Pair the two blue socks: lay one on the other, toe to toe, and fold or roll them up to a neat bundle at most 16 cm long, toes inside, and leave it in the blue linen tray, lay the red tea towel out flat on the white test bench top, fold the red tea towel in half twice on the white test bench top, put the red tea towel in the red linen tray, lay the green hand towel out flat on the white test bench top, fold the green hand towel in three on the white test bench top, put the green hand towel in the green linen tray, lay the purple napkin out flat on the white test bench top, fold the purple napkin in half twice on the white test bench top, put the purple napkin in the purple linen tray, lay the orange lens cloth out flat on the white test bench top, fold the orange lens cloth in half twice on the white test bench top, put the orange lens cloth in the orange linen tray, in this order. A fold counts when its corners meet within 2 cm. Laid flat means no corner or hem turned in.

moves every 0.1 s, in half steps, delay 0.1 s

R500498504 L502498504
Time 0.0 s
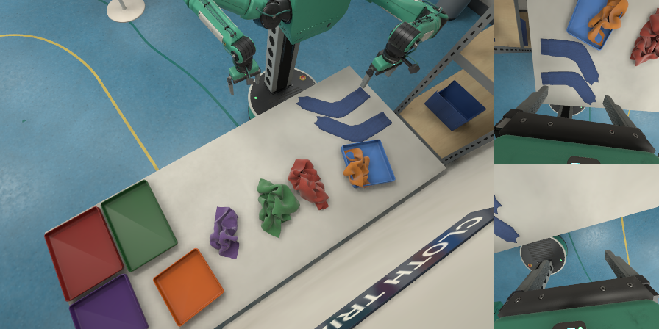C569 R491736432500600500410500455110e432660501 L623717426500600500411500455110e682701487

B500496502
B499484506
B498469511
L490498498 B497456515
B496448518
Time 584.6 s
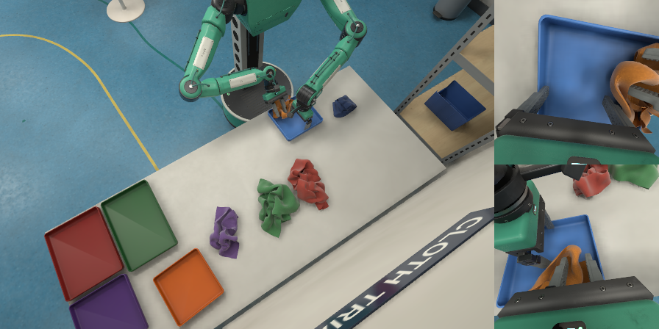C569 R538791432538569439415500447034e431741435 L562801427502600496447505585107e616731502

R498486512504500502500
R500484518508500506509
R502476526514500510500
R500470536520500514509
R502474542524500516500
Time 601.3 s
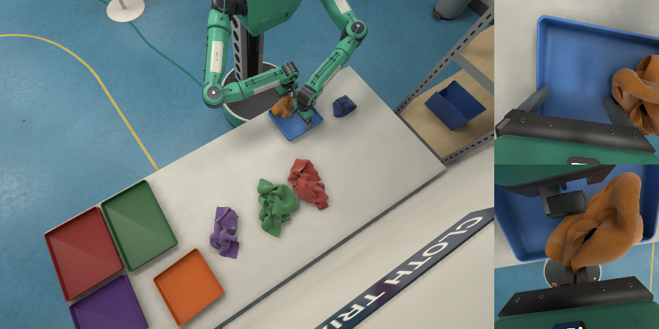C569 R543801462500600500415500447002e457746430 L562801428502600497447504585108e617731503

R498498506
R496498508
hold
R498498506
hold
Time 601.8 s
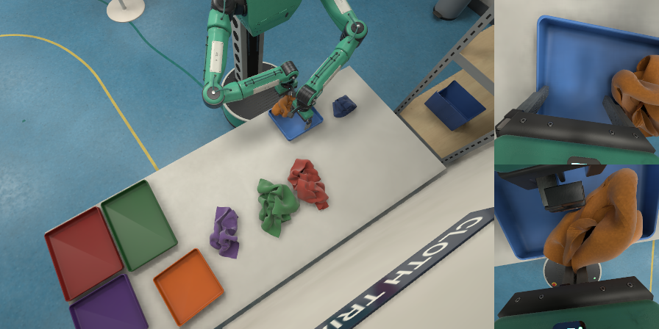C569 R543801462500600500415500447002e456746430 L562801428502600497447504585108e617731503

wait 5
R500498504
R498498506
R498496508
R498496508
R498498506 L500500502
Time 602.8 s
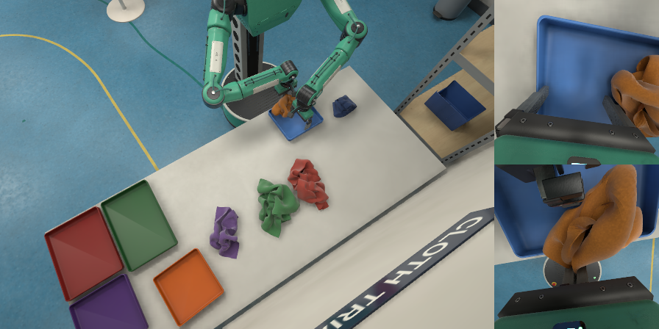C569 R542801464500600500415500447002e456746430 L562801428502600497447504585108e617731503

R498500506
hold
hold
R500498502
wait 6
R500498504
hold
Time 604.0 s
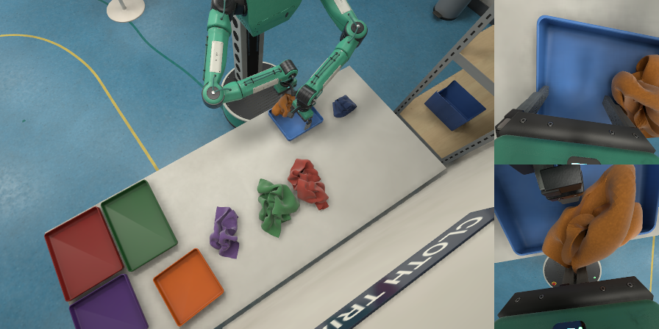C569 R542801464500600500415500447002e456746430 L562801428502600497447504585108e617731502

R498498506
R496498508
R496498508
R498498506
hold
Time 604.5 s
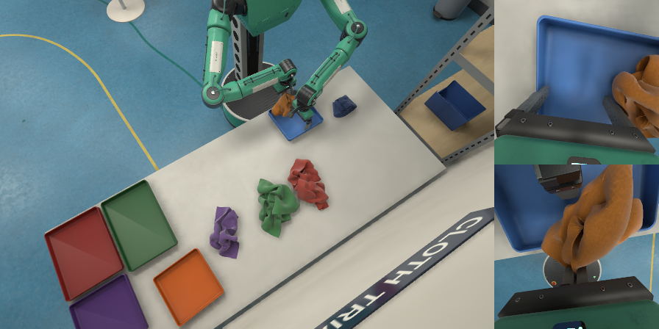C569 R541801465500600500415500447002e456746430 L562801428502600497447504585108e617731502

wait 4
R500496504
Re500492498
R498496506
R496498506
R496498506
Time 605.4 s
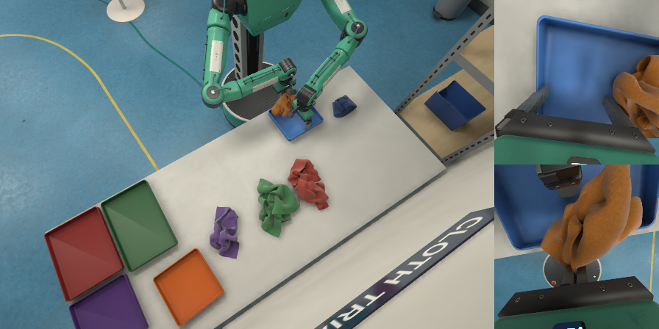C569 R541801466500600500415500447002e455745430 L562801428502600497447504585108e616730502

R498498506
hold
hold
hold
hold
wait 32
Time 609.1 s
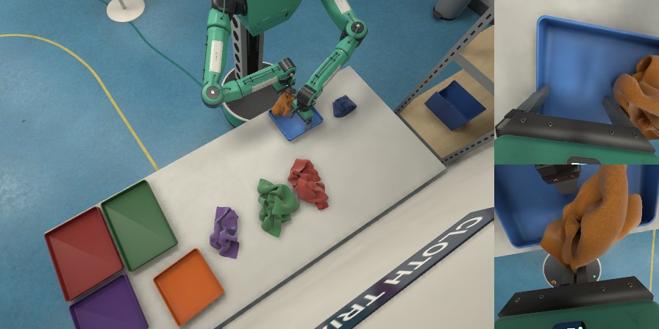C569 R540801467500600500415500447002e455745430 L562801428502600497447504585108e616730502

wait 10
R500498504
R498498506
R496498510
R494498512
R496500510
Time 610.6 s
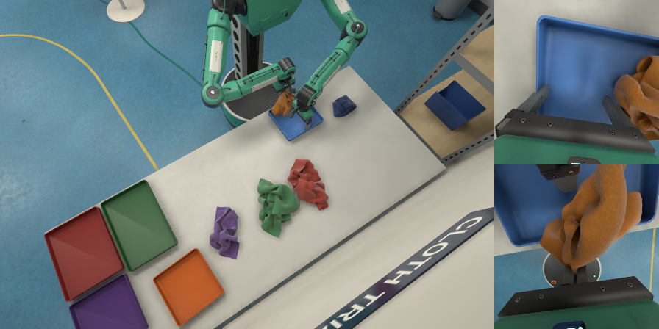C569 R540801467500600500415500447002e455746430 L562801428502600497447504585108e616730502

R498500508
R498498506
hold
hold
hold
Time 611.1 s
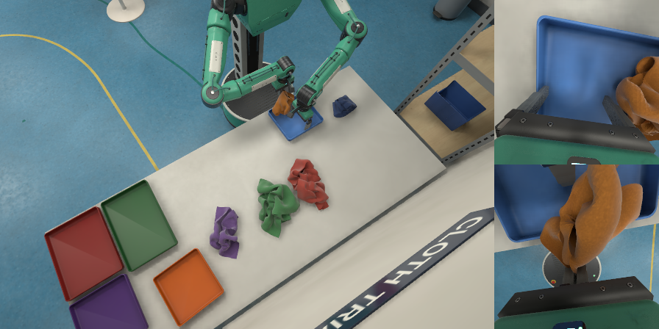C569 R539801469500600500415500447002e455746430 L562801428502600497447504585108e616730502

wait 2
R500498504
R498498506
R496500510
R496500512
R496498510
R496498508
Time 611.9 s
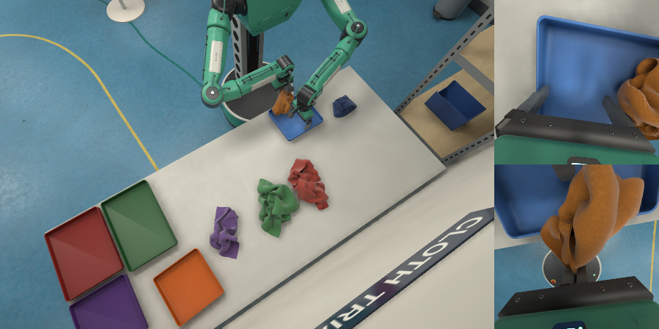C569 R538801471500600500415500447002e455746431 L562801428502600497447504585108e616730502

hold
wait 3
R500498504
R498498506
R496498510
R494498510
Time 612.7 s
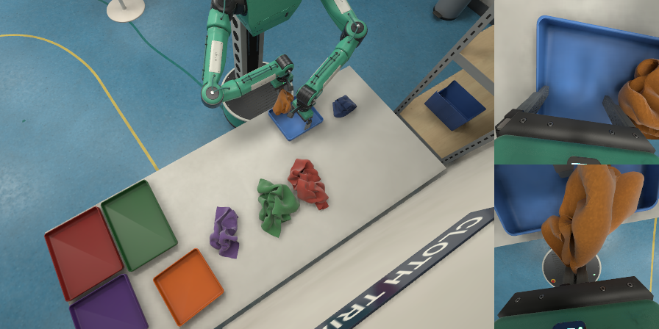C569 R537801471500600500415500447002e454747431 L562801428502600497447504585108e616730502

R494498510
R496498508
hold
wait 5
R500498504
R498498506
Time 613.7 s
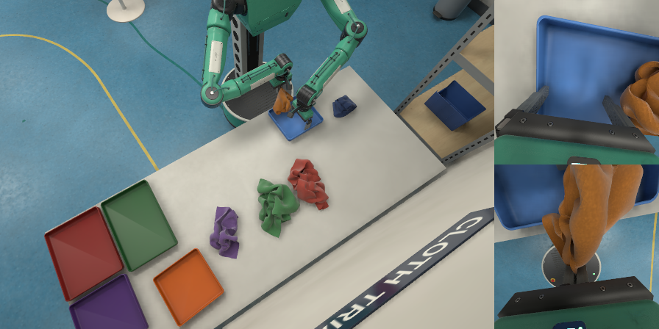C569 R536801473500600500415500447002e454747431 L562801428502600497447504585108e616730502

R496498510
R494500512
R496500512
R496498510
hold
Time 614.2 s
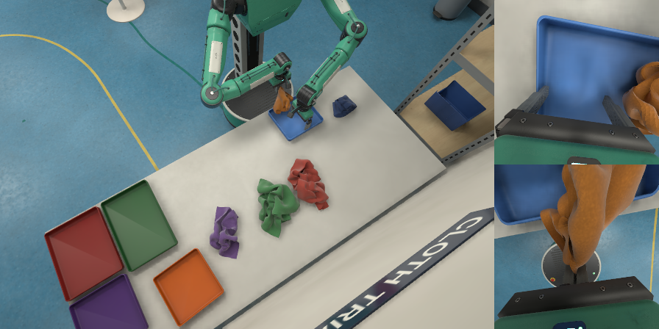C569 R535801475500600500415500447002e454748431 L562801428502600497447504585108e616730502

hold
hold
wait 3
R500498504
R498498506
R496498510
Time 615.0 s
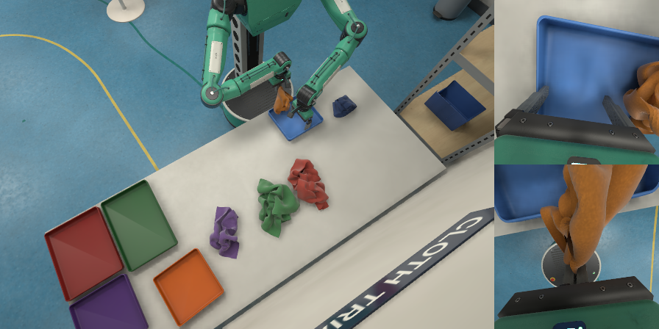C569 R535800475500600500415500447002e454748431 L562801428502600497447504585108e616730502

R494500512
R496500510
R498498508
R498498506
hold
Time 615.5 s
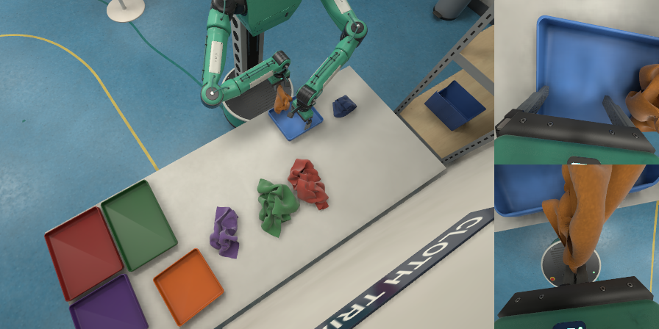C569 R534801477500600500415500447002e454748431 L562801428502600497447504585108e616730502

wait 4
R500498504
R498498506
R496498510
R494498512
R494500512
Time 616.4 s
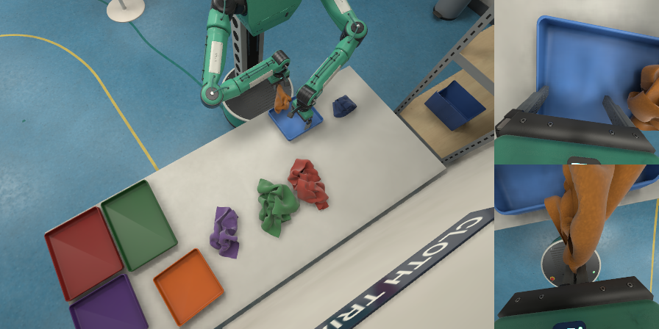C569 R533800478500600500415500447002e454748432 L562801428502600497447503585108e616730502

R496500508
R498498506
hold
hold
hold
R498498508
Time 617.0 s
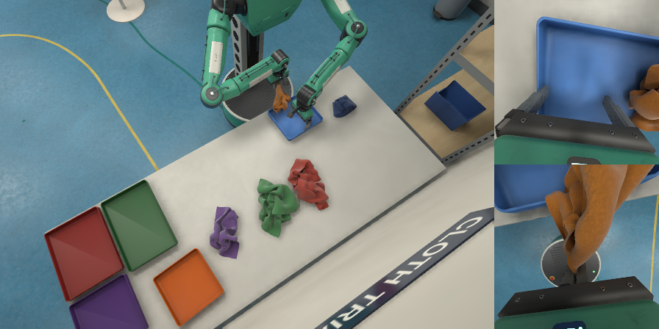C569 R532801479500600500415500447002e454749432 L561801428502600497447503585108e616730502

R496498510
R494500510
R494500510
hold
hold
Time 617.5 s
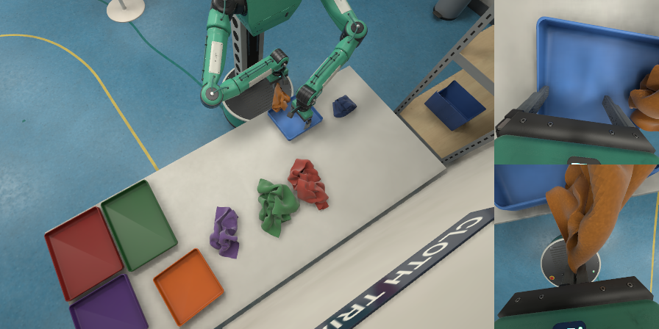C569 R532801480500600500415500447002e453749432 L561801428502600497446503584108e616730502

hold
R498498508
R496498510
R494498512
R494500510
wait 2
